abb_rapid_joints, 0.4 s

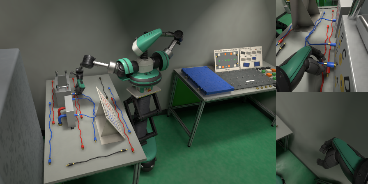R joints -1 131 26 128 103 -55 58, 415 -201 1204, 0 0 -100, 100 0 0, 28, tips 15 25 124, 21 68 125, 4 68 126, -12 69 122, -28 71 109. L joints -61 125 20 82 -73 85 36, 345 541 906, 2 49 -87, 96 23 15, 17, tips 15 -31 125, 24 -62 125, 6 -63 126, -10 -40 66, -21 -39 60. Torso joints 321. Base. Camera -1328 1034 2093, 66 -49 -56, -55 -83 8
T_ROB_R: MoveAbsJ [-1.0,131.0,26.4,128.4,102.7,-55.3,58.0], vmax, fine, tool0;
T_ROB_R: g_MoveTo 27.9;
T_ROB_R: Set_thumb [15.2,25.4,124.5];
T_ROB_R: Set_index [21.0,68.4,125.4];
T_ROB_R: Set_middle [4.1,68.1,125.6];
T_ROB_R: Set_ring [-12.4,68.9,121.7];
T_ROB_R: Set_little [-27.9,71.4,109.2];
T_ROB_L: MoveAbsJ [-60.6,124.5,19.9,82.0,-73.1,84.5,35.9], vmax, fine, tool0;
T_ROB_L: g_MoveTo 16.6;
T_ROB_L: Set_thumb [14.7,-30.9,124.6];
T_ROB_L: Set_index [24.1,-62.1,125.4];
T_ROB_L: Set_middle [6.3,-62.9,125.5];
T_ROB_L: Set_ring [-9.8,-40.2,65.9];
T_ROB_L: Set_little [-21.1,-39.0,59.7];
Set_torso [321.3];
Set_base [0.0,0.0,0.0];

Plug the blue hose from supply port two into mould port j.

T_ROB_R: MoveAbsJ [-1.1,131.1,26.5,128.4,102.7,-55.3,58.0], vmax, fine, tool0;
T_ROB_R: g_MoveTo 27.7;
T_ROB_R: Set_thumb [14.6,25.0,124.9];
T_ROB_R: Set_index [21.0,67.9,125.4];
T_ROB_R: Set_middle [4.1,68.3,125.7];
T_ROB_R: Set_ring [-12.5,68.9,121.8];
T_ROB_R: Set_little [-27.9,71.2,109.2];
T_ROB_L: MoveAbsJ [-60.6,124.5,19.9,82.0,-73.0,84.5,35.8], vmax, fine, tool0;
T_ROB_L: g_MoveTo 9.3;
T_ROB_L: Set_thumb [14.7,-30.4,124.7];
T_ROB_L: Set_index [23.9,-53.8,125.5];
T_ROB_L: Set_middle [6.4,-53.9,125.9];
T_ROB_L: Set_ring [-9.9,-40.2,66.2];
T_ROB_L: Set_little [-20.8,-38.9,60.0];
Set_base [0.2,0.0,0.0];
